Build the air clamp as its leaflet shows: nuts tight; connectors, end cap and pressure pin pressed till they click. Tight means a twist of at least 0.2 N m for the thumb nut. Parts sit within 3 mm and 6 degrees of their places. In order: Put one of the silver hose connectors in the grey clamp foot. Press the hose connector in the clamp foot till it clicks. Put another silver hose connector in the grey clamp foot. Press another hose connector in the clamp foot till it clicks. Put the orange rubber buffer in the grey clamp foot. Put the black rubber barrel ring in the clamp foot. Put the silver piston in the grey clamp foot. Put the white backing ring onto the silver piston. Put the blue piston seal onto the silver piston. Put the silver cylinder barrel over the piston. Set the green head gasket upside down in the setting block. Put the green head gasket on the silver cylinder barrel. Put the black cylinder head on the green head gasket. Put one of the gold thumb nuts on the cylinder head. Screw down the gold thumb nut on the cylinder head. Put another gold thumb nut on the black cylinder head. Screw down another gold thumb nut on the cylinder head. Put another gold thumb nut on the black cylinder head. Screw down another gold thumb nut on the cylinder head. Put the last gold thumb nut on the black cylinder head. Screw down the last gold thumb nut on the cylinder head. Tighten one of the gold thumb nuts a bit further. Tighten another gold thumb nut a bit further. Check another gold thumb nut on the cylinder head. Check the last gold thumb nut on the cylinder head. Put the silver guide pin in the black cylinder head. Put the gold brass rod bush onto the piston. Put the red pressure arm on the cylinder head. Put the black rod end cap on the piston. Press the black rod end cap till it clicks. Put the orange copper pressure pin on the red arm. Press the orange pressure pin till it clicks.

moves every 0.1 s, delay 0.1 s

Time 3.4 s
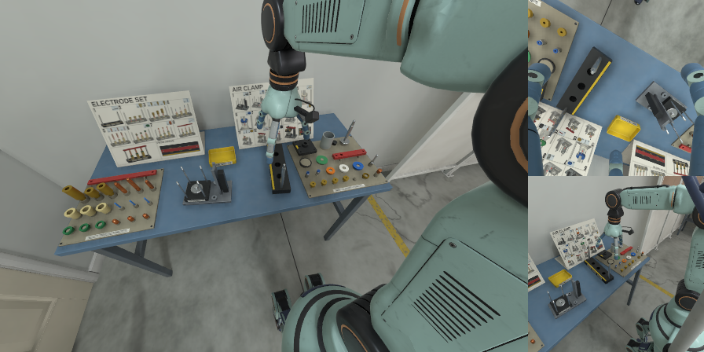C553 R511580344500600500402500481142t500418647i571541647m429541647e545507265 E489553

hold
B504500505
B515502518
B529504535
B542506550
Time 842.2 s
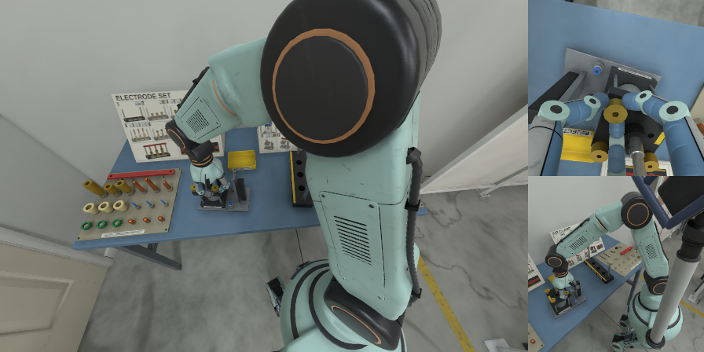C554 R458629327500600500405500531019t500483647i514508646m485510646e515517285 E476554

R500499501500550500500i480490488m519486488
R500499501500553500500
R500499500500550500500
R500499500500539500500
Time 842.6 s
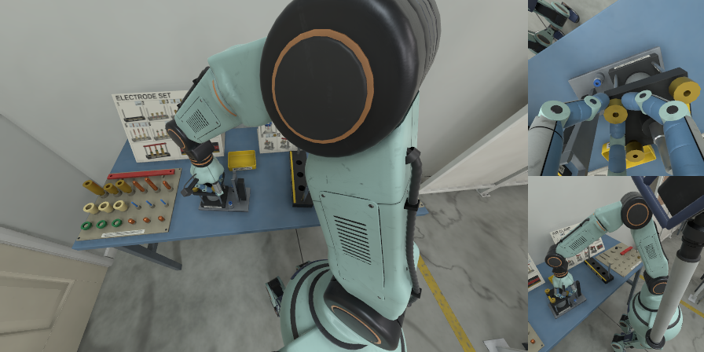C554 R458629327500600500456500590018t500483647i514507646m485511646e515517285 E476554

R501499500500527500500i480491488m518484488
R501499500500514500500t500514494i483493491m515486491
Rt500513494i484493491m514487491
Rt500515493i482492490m517486489
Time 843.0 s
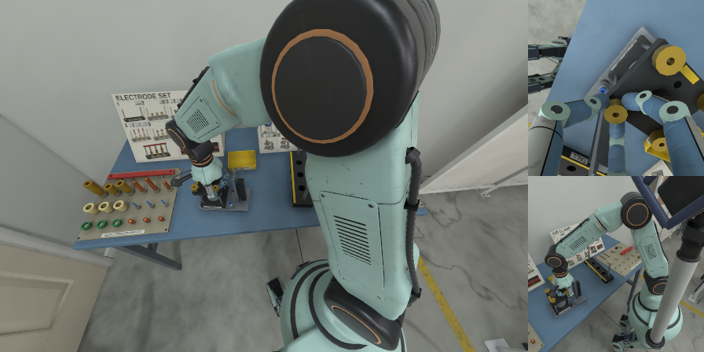C554 R458629327500600499488501599019t500483647i514508646m484510646e515517285 E476554

Rt500517491i480490488m519485487
hold
hold
Rt500509497i490494495m510493495
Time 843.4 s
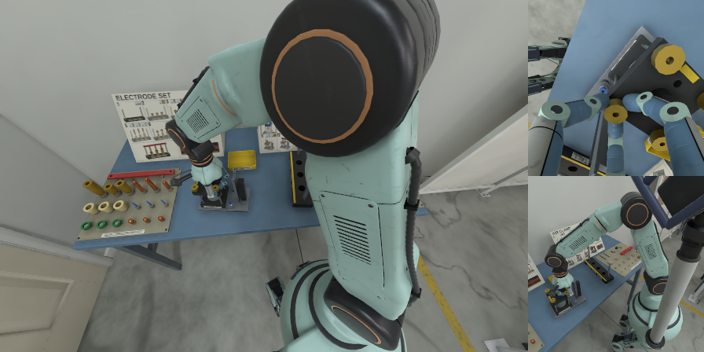C554 R458629328500600499488501599018t500483647i513509646m484509646e515517285 E476554

Rt500499500i500499500m500501500
Rt500498500i502501500m498501500
Rt500496500i503502500m497502500
R500500500t500492500i507503500m494504500
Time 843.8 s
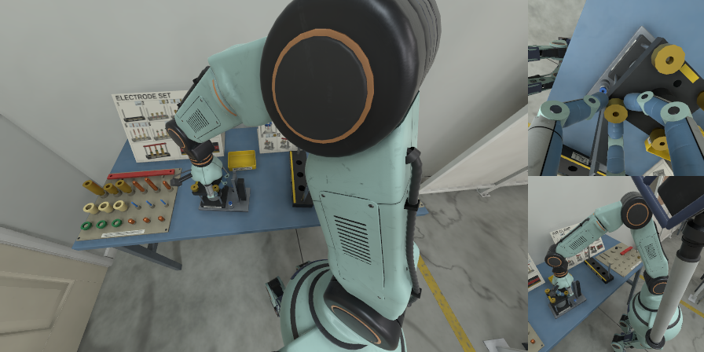C554 R458629328500600499488501599022t500481647i515510647m482510647e515517285 E476554

Ri507503500m495503500
Rt500496500i505502500m498502500
Ri502500500
R500500500500488500500
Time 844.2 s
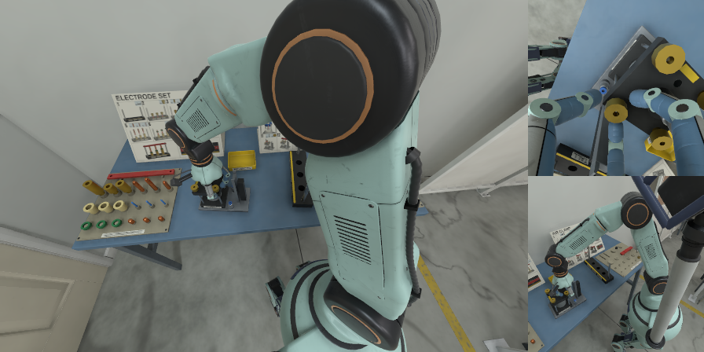C554 R458629328500600499488501599036t500474647i522513647m477513647e515517285 E476554

R500500500500466500500
R500500500500450500500
R500500500500445500500
R500500500500446500500
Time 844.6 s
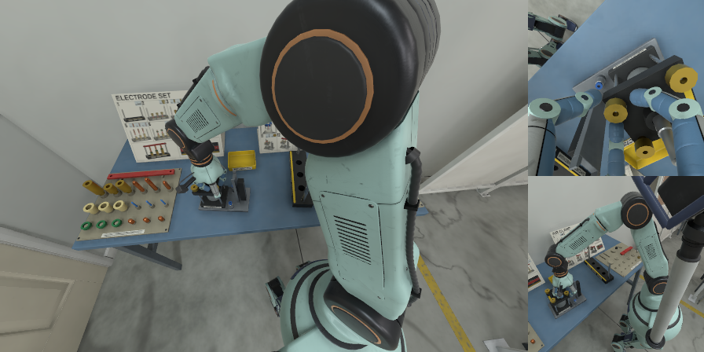C554 R458629328500600500438500578036t500474647i523513647m478513647e515517285 E476554

R500500500500446501500
R500500500500457500500
R500499500500479500500
hold
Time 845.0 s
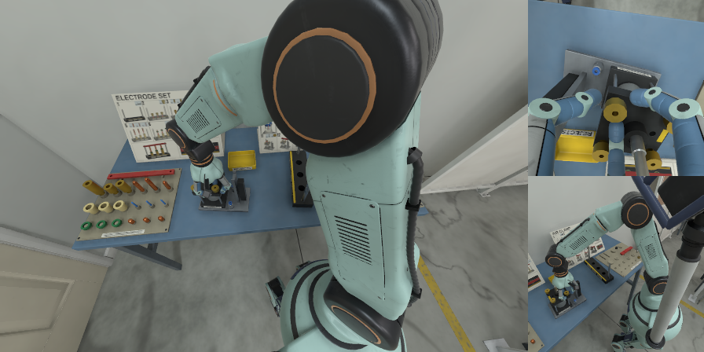C554 R458629328500600500403500524036t500474647i523513647m478513647e515517285 E476554

R500500500
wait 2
Rt500504500i497499500m502498500
Rt500506500i495497500m504497500
Rt500506500m504497500
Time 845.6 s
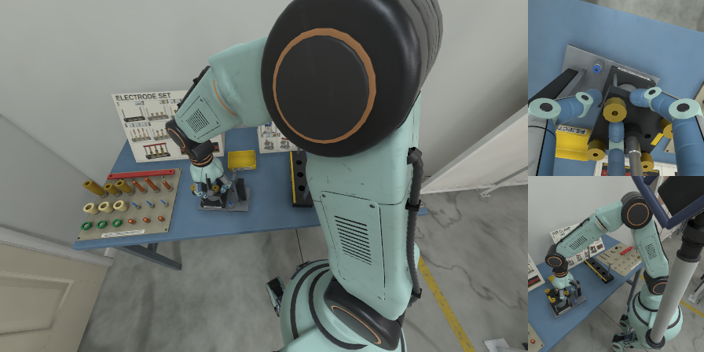C554 R457629327500600500402500520035t500475647i522513647m478513647e515517285 E476554

Rt500506500i495497500m504497500
Rt500506500i495497500m504498500
Rt500501499i495497500m504498500
Ri495497500m501500500
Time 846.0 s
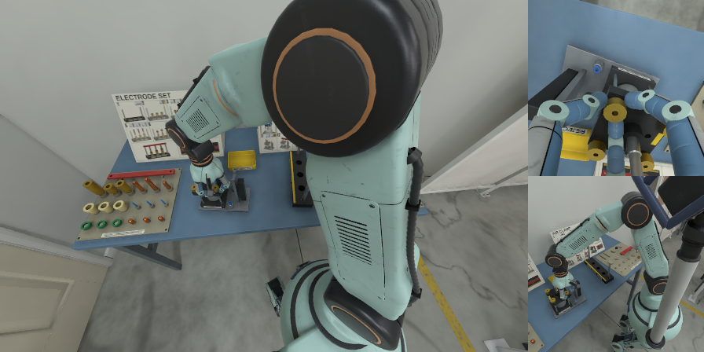C554 R458629327500600500402500520022t500481648i516509647m482510647e515517285 E476554

Rt500508497i493496497m507496497
Rt500515494i487492491m514492492
R500500500500510500500t500517493i483491489m517490490
R500500500500524500500t500514494i486492492m515491492
R499500500500537500500t500514494i486492492
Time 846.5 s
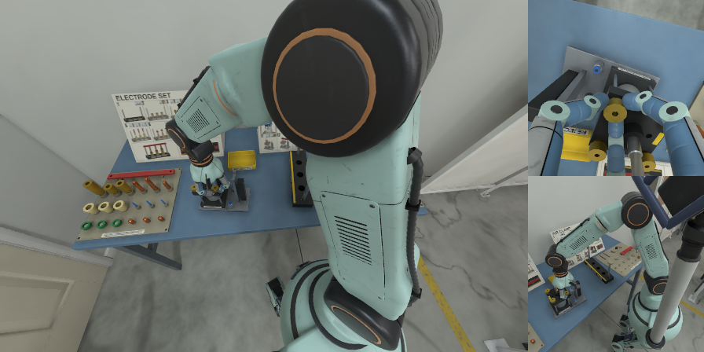C554 R458629327500600500403500526019t500483647i514508646m484510646e515517285 E476554

R499500500500547500500i485491491m515490491
R499500500500551500500t500516493i483490490m517488490
R499500499500552500500t500518491i481489488m519487488
R500500499500545500500i480489487
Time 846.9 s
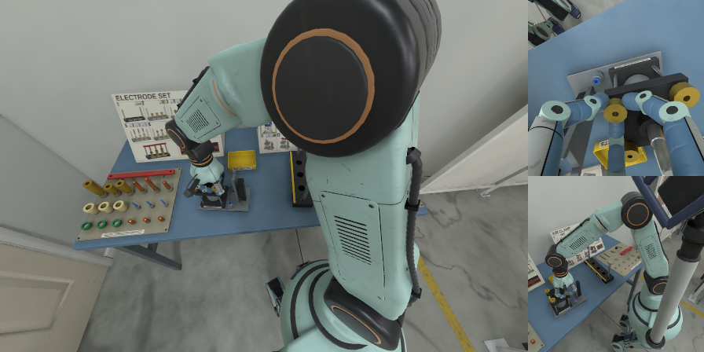C554 R457629327500600500439500580018t500483647i514508646m484510646e515517285 E476554

R500500500500534500500
R500499500500520500500m519486488
R500499499500508500500
hold
